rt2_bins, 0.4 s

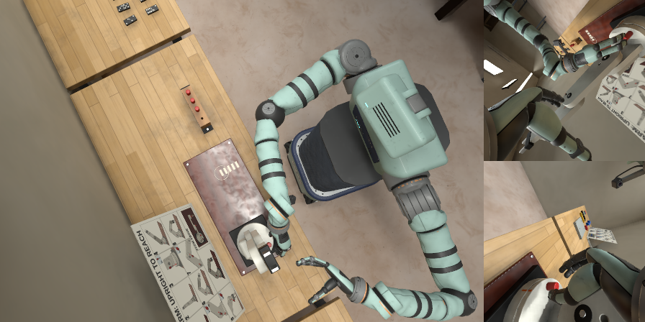R 521 224 919, 34 5 -94, -14 99 0, 33, tips 13 16 105, 18 62 106, 3 62 105. L 493 324 1125, 100 -5 0, 5 100 -1, 81, tips 13 11 103, 18 -89 104, 3 -89 105. Base. Camera 591 94 2055, -5 -14 -99, -94 34 0

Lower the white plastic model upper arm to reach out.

0 110 118 134 128 128 128 150 128 128 128 128 128 128 128 128 128 128 128 128 128 128 128 0 128 128 128 128 128 128 128 128 128 128 128 128
